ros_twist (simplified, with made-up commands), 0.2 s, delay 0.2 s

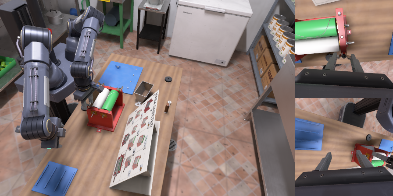R 354 -492 205, -15 40 -91, -31 85 42, 72. L 359 -267 164, 0 0 -100, -14 -99 0, 39. Base. Camera 766 -820 933, -13 67 -73, 96 27 8

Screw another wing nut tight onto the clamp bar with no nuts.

right_twist: {linear: {x: 0.000, y: 0.000, z: 0.000}, angular: {x: 0.00, y: 0.00, z: 0.00}}
right_gripper: {position: 0.072}
left_twist: {linear: {x: 0.000, y: 0.001, z: -0.005}, angular: {x: 0.00, y: 0.00, z: -1.41}}
left_gripper: {position: 0.028}
cmd_vel: {linear: {x: 0.000, y: 0.000}, angular: {z: 0.00}}
